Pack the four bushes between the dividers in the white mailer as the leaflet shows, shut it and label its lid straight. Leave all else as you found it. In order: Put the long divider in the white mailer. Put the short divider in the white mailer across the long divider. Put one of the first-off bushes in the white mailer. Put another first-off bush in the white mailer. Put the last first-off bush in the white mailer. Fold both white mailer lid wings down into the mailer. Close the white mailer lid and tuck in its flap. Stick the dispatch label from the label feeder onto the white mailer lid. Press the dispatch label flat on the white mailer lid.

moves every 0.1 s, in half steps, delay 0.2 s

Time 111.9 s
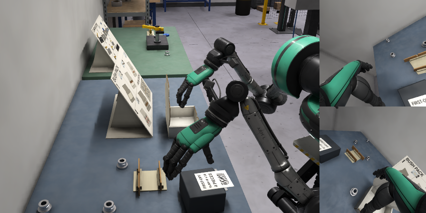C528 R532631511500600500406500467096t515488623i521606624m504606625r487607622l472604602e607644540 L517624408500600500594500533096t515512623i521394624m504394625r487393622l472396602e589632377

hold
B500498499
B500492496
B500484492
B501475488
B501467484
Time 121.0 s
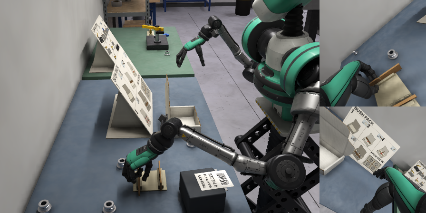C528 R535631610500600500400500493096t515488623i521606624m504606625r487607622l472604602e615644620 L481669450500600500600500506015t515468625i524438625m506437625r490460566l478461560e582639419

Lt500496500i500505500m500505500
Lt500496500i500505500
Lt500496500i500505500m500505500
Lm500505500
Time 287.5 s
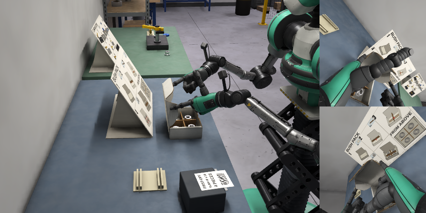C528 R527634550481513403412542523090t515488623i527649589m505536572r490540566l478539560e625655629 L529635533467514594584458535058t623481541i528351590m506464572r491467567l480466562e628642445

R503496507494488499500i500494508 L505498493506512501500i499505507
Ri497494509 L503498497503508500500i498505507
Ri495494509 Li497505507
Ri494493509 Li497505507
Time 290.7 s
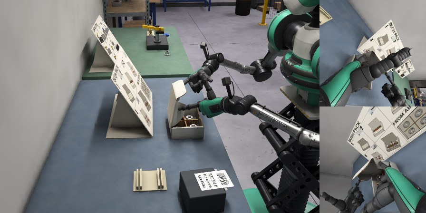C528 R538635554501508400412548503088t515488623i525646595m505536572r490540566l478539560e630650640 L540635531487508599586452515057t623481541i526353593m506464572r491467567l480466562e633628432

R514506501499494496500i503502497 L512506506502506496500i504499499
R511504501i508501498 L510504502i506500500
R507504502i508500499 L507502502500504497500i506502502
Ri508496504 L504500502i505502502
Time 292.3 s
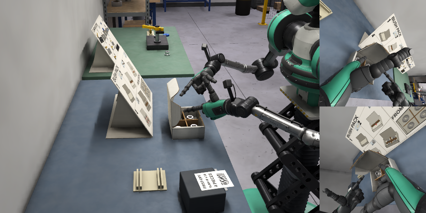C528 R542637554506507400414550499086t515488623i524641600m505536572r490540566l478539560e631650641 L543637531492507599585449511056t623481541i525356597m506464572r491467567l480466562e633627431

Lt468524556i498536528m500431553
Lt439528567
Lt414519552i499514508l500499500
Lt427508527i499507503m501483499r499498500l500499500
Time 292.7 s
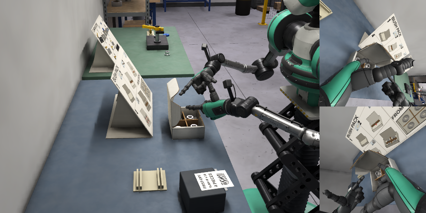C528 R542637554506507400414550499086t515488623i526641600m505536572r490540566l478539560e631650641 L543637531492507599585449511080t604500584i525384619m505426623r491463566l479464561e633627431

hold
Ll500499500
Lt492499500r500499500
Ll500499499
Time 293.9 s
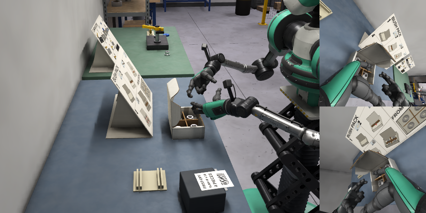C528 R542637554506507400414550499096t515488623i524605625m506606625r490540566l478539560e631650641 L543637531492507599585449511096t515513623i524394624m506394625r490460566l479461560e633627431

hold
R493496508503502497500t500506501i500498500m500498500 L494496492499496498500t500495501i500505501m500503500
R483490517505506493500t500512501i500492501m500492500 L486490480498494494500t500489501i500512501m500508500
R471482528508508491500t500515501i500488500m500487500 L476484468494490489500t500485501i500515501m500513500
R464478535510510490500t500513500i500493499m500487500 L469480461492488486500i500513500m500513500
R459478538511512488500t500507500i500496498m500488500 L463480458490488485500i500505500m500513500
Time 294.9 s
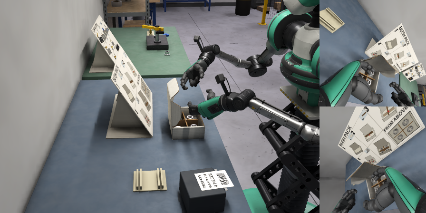C528 R532632563497516401420559512068t515507624i524590625m506588625r490540566l478539560e622646644 L535633521483516597577441523068t516496625i524412625m506413625r490460566l479461560e630623429

R452478526515516483500t500509500i500496500m500497500r500500498l501500499 L460480463488482482500t500492500i500504500m500503500r500500499l500500499
R450480517516518482500t500501500i500499500m500499500r500501500l501500500 L460482476486480480500t500497500i500501500m500501500r500499500
R452484508518520481500t500506500i500496500m500495500r500500499l500500499 L459486487484480477500t500494500i500503500m500504499r500500499
R459490494519520479500t499496500i500499500m500499500r500500501l500500501 L457490501484480477500t500501500i500499500m501500500r500500501l501500500
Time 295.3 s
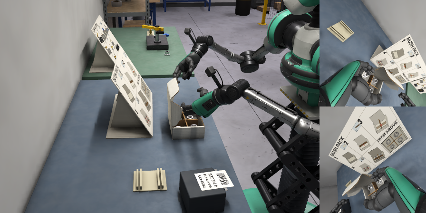C528 R522628570489526404429565525060t516511624i524586625m506585625r490540566l479539560e612640645 L526629512474526593566434536062t515492624i523416625m506414625r490460566l479461560e624620430

R463494483519520479500 L459492510484480477500
R464496478518520481500m500502500 L464496516485480479500t500502500m500499500
R467498475516518482500t500498500 L467498519486480480500
R472502479514514486500 L471502518490484485500
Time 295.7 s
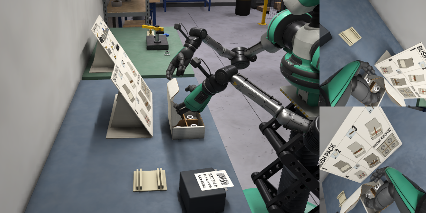C528 R512626570481540410443570543057t515512625i524583625m506583625r490540566l479539560e598634641 L517627511467540585549430552057t515490624i523417625m507417625r490460566l479461559e611619437

R478504482512512490500 L474504516493488488500e460486530
R483508483508508494500 L480508516495492491500
R488510482505506493500 L484510515495494494500
R491512482505504496500 L489512514496496495500
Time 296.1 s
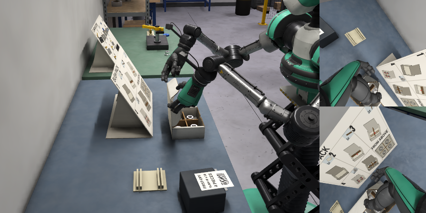C528 R506627566476552418457570557059t515510624i524584625m506584625r490540566l479539560e587629632 L510628515463551578532429562059t515490624i523417625m506416625r490460567l479461559e599616446

R495512484503504497500 L490512513496496495500
R497508490
L500502503
hold
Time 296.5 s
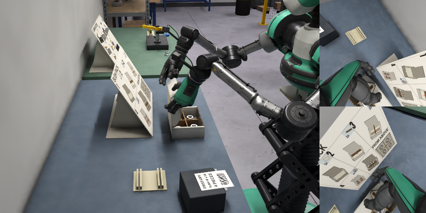C528 R504630562476555420461570560059t515510624i524584625m506584625r490540566l479539560e586629629 L508631518463555575528429565059t515490624i523417625m506416625r490460567l479461559e596616450

hold
R506504501 L504504499
R508508501 L508508501
R511508501 L511508501
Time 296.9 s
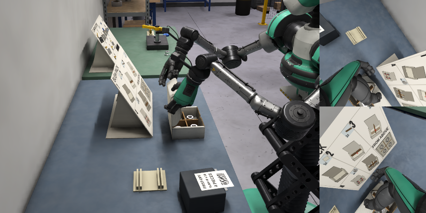C528 R504630562475554420461570560059t515510624i524584625m506584625r490540566l479539560e586629629 L508631518463555575528430565059t515490624i523417625m506416625r490460567l479461559e596616449

R514506501 L514506501
R520504502 L518504501
R524504504 L524504504
R527502504 L527504504
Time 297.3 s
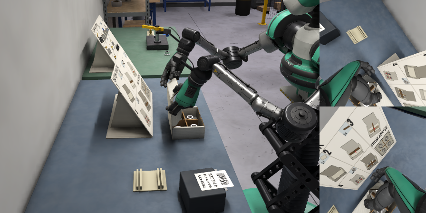C528 R506632562475554420461570560059t515510624i524584625m506584625r490540566l479539560e587630630 L510632518462555575528430565059t515490624i523417625m506416625r490460567l479461559e598617448

R531506503 L529504505
R530504502e514504517 L531506503
R530506502 L532508502
R530506502 L531508500t499500500
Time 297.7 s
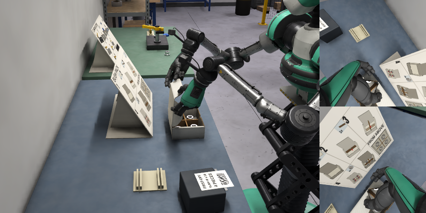C528 R512633563475554420461570560059t515510624i524584625m506584625r490540566l479539560e591632634 L516633518462555575528430565059t516490624i523417625m506416625r490460567l479461559e601619446

R531510503 L530508502t498500500
R525508503 L525508503
R520508502 L520508502
R513506503 L514506501t498499500
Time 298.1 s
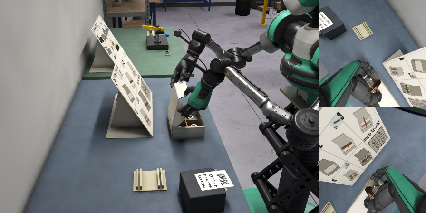C528 R517634563475554420461570560059t515510624i524584625m506584625r490540566l479539560e594634636 L521635519462555575528430565059t516491624i523417625m506416625r490460567l479461559e604620444

R508504501 L508502501
Lt497499501m500500501
hold
R501500502
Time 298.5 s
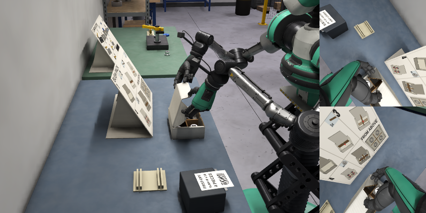C528 R520636564475554420461570560059t515510624i524584625m506584625r490540566l479539560e596635637 L524636519462555575528430565059t516490624i523417625m506416625r490460567l479461559e605620442

Lt498499500
R500498500 Lt500499499i500502500m500502499r500500499
R497496497 L500500500500502500500t500495499i500504500m500504499r500500498l500499499
R495496497502502499500 Lr500500497l500500498
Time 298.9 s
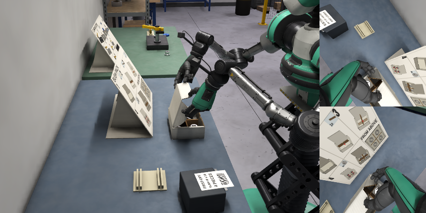C528 R520636564475554420461570560059t515510624i524584625m506584625r490540566l479539560e596635638 L524636519463555575528430565059t515490625i523417625m506416626r490460567l479461559e605620442

R486498499 L499500498t500494500i500505500m500505500r500500497l500500497
R479502496 Lt499494500i500504500m500505500r500500497l500500497
R477504498 Lt499495500r500500497
R480504498 Li500502500l500499498
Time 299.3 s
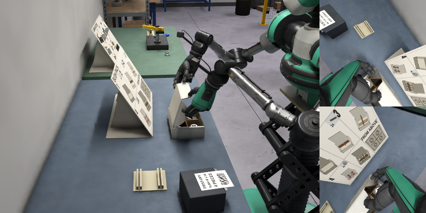C528 R518636564475555420462570560059t515510624i524584625m506584625r490540566l479539560e594634636 L524636519463555575528429565051t516487625i523422625m506420625r490460563l479461557e605620442

Lt499498500r500499499
R503502500499500498500 Ll500499500
R513504500 L503504500500500497500t499499499i500499500m500501500r500499501l501500502
R517506499500500497500 L501508502r500500502
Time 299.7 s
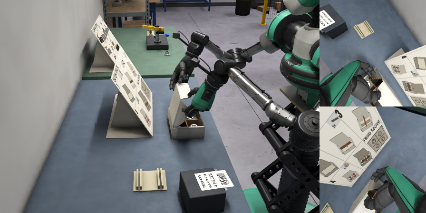C528 R515636563475555420462570560059t515510624i524584625m506584625r490540566l479539560e593634635 L524636519463555575528430565048t516486625i523424625m506422625r490460561l478460555e605620442

R520508496502500496500 L500510503500500497500t499499500l500501502
R522508495501500494500 L501512504499500496500r500500502
R521510494 L506512508501500494500t499499500l500500501
R521510494501500494500 L512512511501500494500e500498500
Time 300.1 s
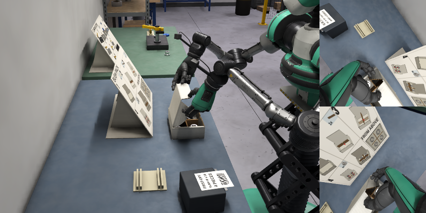C528 R519638563476556420464571560059t515510625i524584625m506584625r490540566l479539560e595635635 L524638519464555575527429565049t515488624i523424625m507422625r490459563l479461557e605621443

R519510492501500494500 L514512514501500494500r500500501l500500501
R518506491501500494500m500499500 L514512514
R515508490499500496500 L513512516501502494500
R515508490499500496500 L513510516
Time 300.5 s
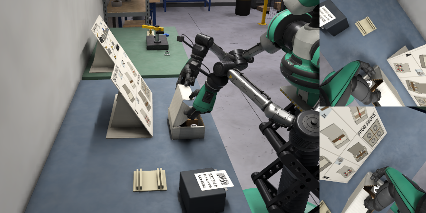C528 R523640561478557421466572561060t515510625i524584625m506585625r490540566l479539560e596636635 L527640521466556575524428565049t515488624i523424625m507422625r490459564l479461558e605621443

R514508492 L511508514500500497500
R511506491m499498500 L510506512
R509504492 L509504511
R505502493 L505504509
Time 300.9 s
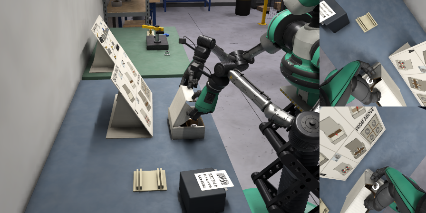C528 R526641559479557421468573561060t515510625i524584625m507585625r490540566l479539560e597637635 L529642523468557576523427564050t515488624i523423625m507422625r490459564l478461558e605622444

Rm500498500 Lm499500500
Ll501500501
Rm500497500
hold
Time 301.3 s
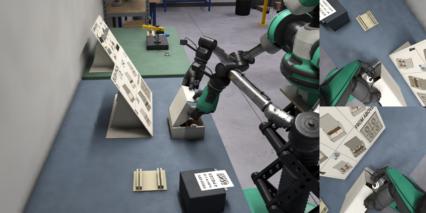C528 R527642558479557421468573561060t515510625i524584625m506585625r490540566l479539560e597637634 L530642524468557576523427564050t515488624i524423625m506422625r490459564l478461558e605622444

hold
R498498501
R496496501499502498500
R491494502496506498500m501498500
R487492500495512497500
R486492501491516495500
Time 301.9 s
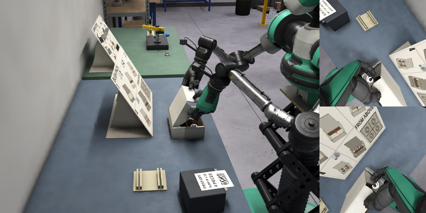C528 R526642559479557421469573561059t515510625i524584625m506583625r490540566l479539560e596637634 L530642524468557576523427564050t515487624i524423625m506422625r490459565l479461559e605622444

R484494503488520494500
R483498504488522494500m500499500
R483500501488522494500
R486502501489520496500e502504496
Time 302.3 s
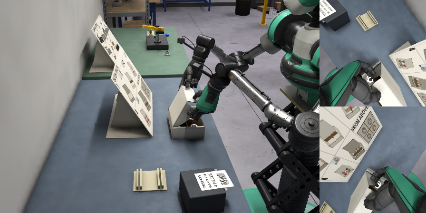C528 R523640559471552420479578559059t515510625i524584625m507583625r490540566l479539560e596638632 L530642524468557576523427564050t515488624i524423625m506422625r490459565l479461559e605622444

R490506500490516498500
R493506501
R496504498497504500500m499499500
hold
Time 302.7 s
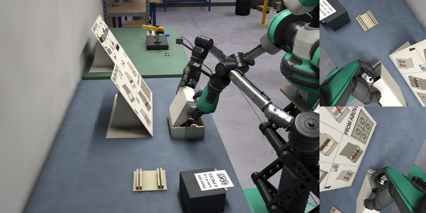C528 R520640559463548421488582556059t515510625i524584625m507583625r490540566l479539560e596639631 L530642524468557576523427564050t515487624i524423625m506421625r490459565l479461559e605622444

Rm499500500
hold
hold
L496498501
L491496502502498499500
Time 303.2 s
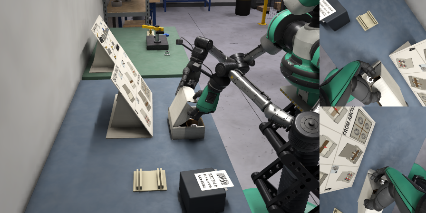C528 R519641559461547421489583555059t515510625i524584625m506583625r490540566l479539560e596639631 L530642524468557576523427564050t515487624i524423625m506421625r490459565l479461559e605622444

L487494500503494497500
L485494497506488498500
L483494495509482498500
L482494494513478497500
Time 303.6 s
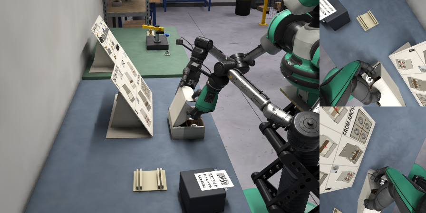C528 R519641559461547421489583555059t515510625i524584625m506584625r490540566l479539560e596639631 L528641524467556576520426564051t514488624i523423625m506421625r490459565l479461559e604622445

L482496494513476497500
L485498494513476497500
Rt499502500 L488500494510480497500
Rm500499500 L491502495509484498500
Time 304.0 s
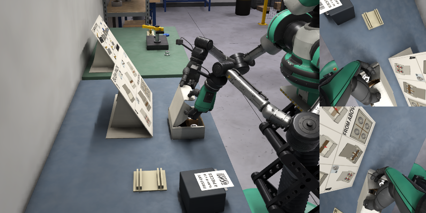C528 R519641559461547421489583555060t516509625i524584625m506584625r490540566l479539560e596639631 L525640523456551574509420560052t513489624i523423625m506421625r490459565l479461559e604623446

L493504498
Rt498503500 L496502498503496500500
R500500500501500502500 L499502498501498502500
R503502500501500504500 L503504500501498504500
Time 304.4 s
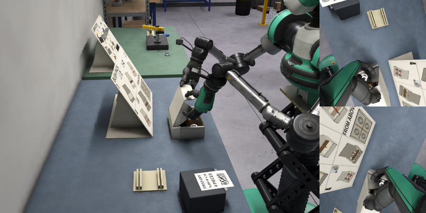C528 R519641559461547421489583555061t516509625i524584625m506584625r490540566l479539560e596639631 L523640522450548572503417556052t513490624i523423625m506421625r490459565l479461559e605625446

R506504501499500508500 L507506502499500508500
R508506501499500511500 L508508501499500511500
R510506500497500513500t498504499 L510510502497500513500
R513508500499500514500 L510510502499500514500
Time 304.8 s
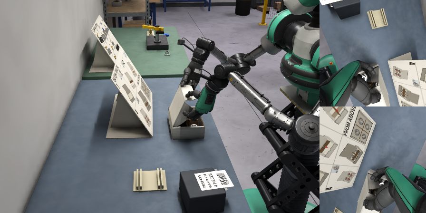C528 R520641560459545421485582555061t515509625i524584625m506584625r490540566l479539560e599640632 L524641522447545572506417556053t513490624i523423625m506421625r490459565l479461559e607626445

R511508501499500514500 L510510502499500514500
R508508501500500513500t498504500 L510510502500500513500
R506506501499500508500m500498500 L507508502499500508500e517518499
R504506499499500506500 L504506502499500506500
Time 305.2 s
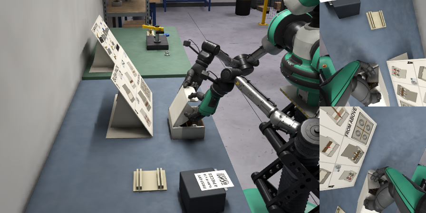C528 R523642560455540420477581554060t515509624i524584625m506585625r490540566l479539560e604642635 L527642522443540572514419557053t514490624i523423625m506421625r490459565l479461559e611627443

hold
R500502500498500501500
hold
Rm500497500
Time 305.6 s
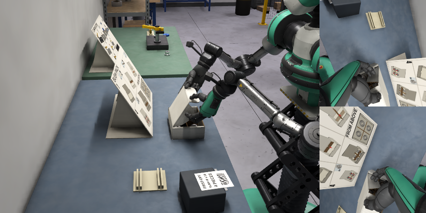C528 R523643560454539420475580554060t515510624i524584625m507585625r490540566l479539560e605643636 L527643522442539572516419557053t514490624i523423625m506421625r490459565l479461559e612629443

R499500498
R499496498503502497500
R496492498503504495500
R495490497504506492500m499497500
R493492495505506491500t500503501
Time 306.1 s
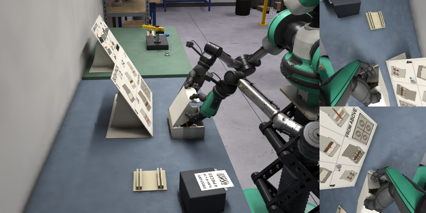C528 R523642560454540421476580555059t514510624i524584625m507584625r490540566l479539560e604643635 L527643522442539572516419557053t514490624i523423625m506421625r490459565l479461559e612629443

R489494493505508491500
R487496493507508489500 L501502502
R488500494507508489500t501501500
R492504496505508491500t501500500
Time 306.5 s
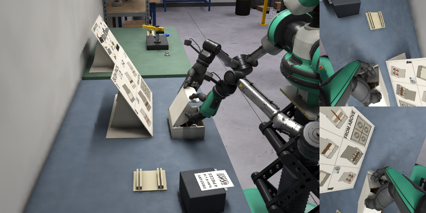C528 R522641559452546425484579559057t514512625i524584625m506584626r490540566l479539560e599641631 L527643522442539572516419557053t515490624i523423625m506421625r490459565l479461559e612629443

R497508497504506492500t501498500 L497498503500500497500
R500508497503504495500 L493492501501498494500
R502506499t501498500 L493490501499496493500
Rt500498499m500500499 L492492499500494490500
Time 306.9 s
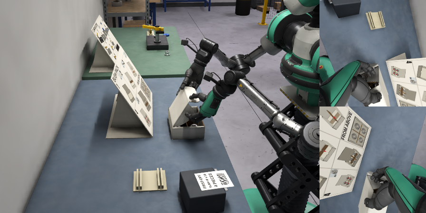C528 R520642559452552429492578562056t515512625i524584625m506582625r490540566l479539560e596641628 L527642523442539572515419557053t515490624i523423625m506420625r490459565l479461559e611629444

Rt499499499 L490496500500494487500
L487498500501494489500
Rt498500500 L487502500501496489500
Rm500500501 L490506500500496490500t501498500m501502500
